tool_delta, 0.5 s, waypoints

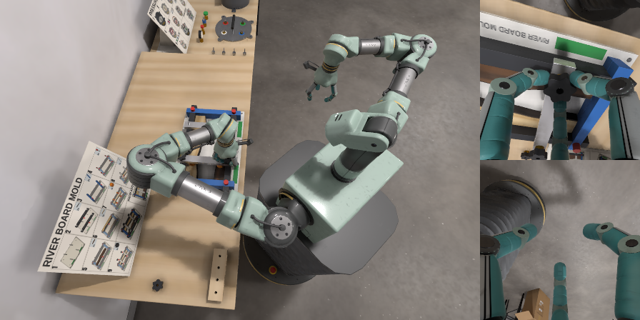R 329 832 712, 0 100 0, 91 1 40, 64, tips 0 -40 147, 35 20 147, -35 20 146. L -62 904 438, 0 100 0, 64 0 -77, 28, tips 0 22 146, 20 -11 146, -19 -11 146. Base. Camera 1002, -1 90 43, 100 1 0

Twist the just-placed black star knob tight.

R500500500500500500499t500499499i500500500m499500500 L500499499500501571485t500485493i481512490m521510489 B500500500
